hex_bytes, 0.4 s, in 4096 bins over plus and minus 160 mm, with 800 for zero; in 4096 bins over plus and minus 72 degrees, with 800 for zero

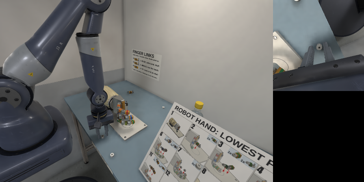R -154 478 448, 1 100 0, -88 1 -47, 27. Base. Camera 500, 1 46 89, 100 -3 0

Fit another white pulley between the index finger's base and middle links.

8097FE85F800800800FFF800800800
